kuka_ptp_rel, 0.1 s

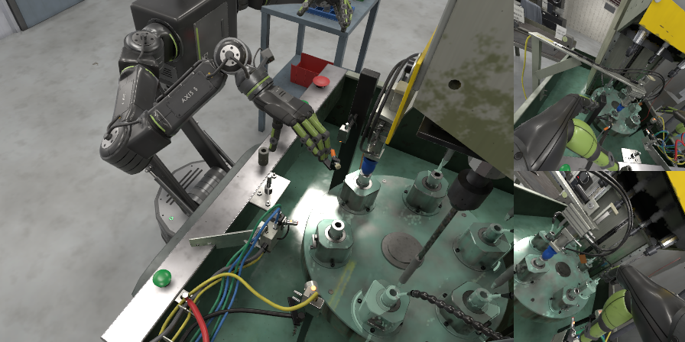R joints 78 58 -44 112 51 -90 30, 536 -313 1163, 33 -20 -92, 94 10 32, 96, tips 15 -12 123, 21 105 124, 4 106 125, -13 107 122, -28 104 102. L joints 80 46 -33 133 73 -87 117, 405 75 1237, 18 -85 -50, -96 -26 10, 96, tips 15 12 123, 21 -106 124, 4 -106 125, -13 -107 122, -28 -104 102. Torso joints 405. Camera 728 -820 1719, -32 56 -76, 86 51 2

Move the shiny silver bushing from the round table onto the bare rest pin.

R: PTP_REL {A1 -0.78, A2 -0.93, A3 -0.89, A4 -2.14, A5 -1.08, A6 1.48, A7 -1.32}
R: GRIP(79.8)
R: SET_thumb({thumb_x 0.0, thumb_y 2.3, thumb_z 0.2})
R: SET_index({index_x 0.0, index_y -3.5, index_z 0.3})
R: SET_middle({middle_x 0.0, middle_y -2.3, middle_z 0.0})
R: SET_ring({ring_x 0.0, ring_y -2.3, ring_z 0.1})
R: SET_little({little_x 0.0, little_y -1.5, little_z 0.3})
